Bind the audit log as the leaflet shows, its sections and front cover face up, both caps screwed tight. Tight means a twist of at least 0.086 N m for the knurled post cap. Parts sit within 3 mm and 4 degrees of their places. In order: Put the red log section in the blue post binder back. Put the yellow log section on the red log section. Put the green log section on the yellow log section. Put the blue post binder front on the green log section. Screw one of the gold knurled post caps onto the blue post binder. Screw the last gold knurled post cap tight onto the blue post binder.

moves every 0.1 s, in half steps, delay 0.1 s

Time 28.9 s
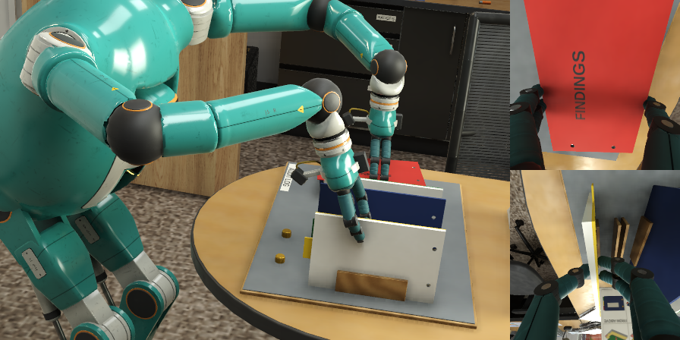C524 R555665565537593493518500598006t500488646i512511647m488512646e465617536 L577684671501600499505501600126t500576645i512424645m488424645e545615739

Rt500499500i500500499m500496501 L499508496
Rt500507497i500494497m500496498 L501506496
Rt500519490i500484493m500487494 L502504499
Rt500531481i500476488m500479488 L503502501
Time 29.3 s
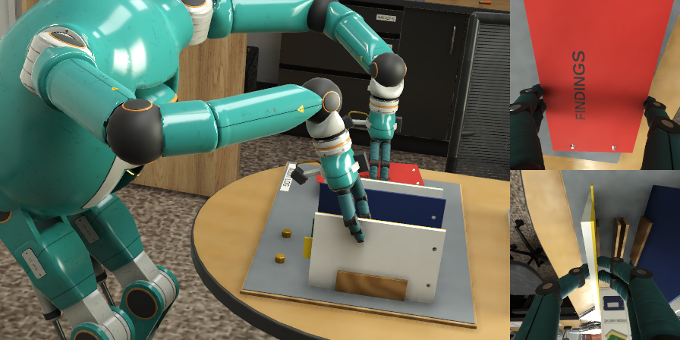C524 R555665565537593493518500598003t500490645i512510646m488510646e465617536 L578686671501600499505501600126t500576645i512424645m488424645e545616738

Rt500532479i500474486m500476487 L501500504
Ri500474486 L497500503
L496500501
Rm500476487 L497502499
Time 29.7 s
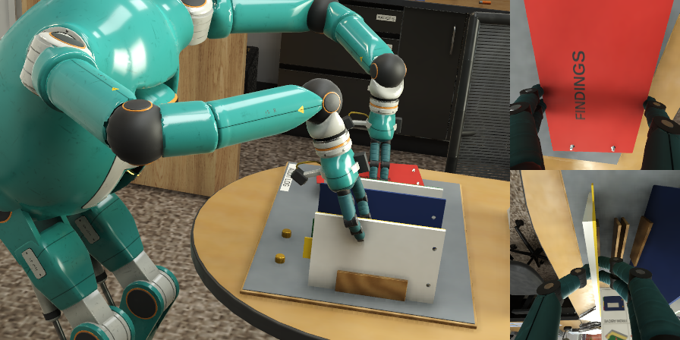C524 R555665565537593494518500598001t500491645i512509646m488510646e465617536 L577686671501600499505501600126t500576645i512424645m488424645e545616739

hold
L500500500
hold
hold
